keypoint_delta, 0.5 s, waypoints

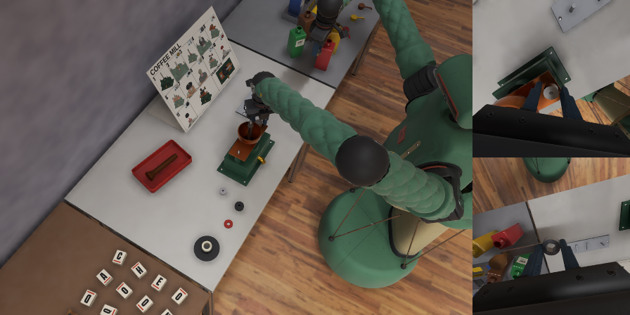R 358 1143 1160, 0 100 0, -51 0 -86, 33. L 136 1244 886, 0 100 0, 97 0 25, 36. Camera 1384, 4 86 51, 100 -4 0

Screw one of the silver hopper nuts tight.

R500500500483499472517499529 L500500500464500490534500508
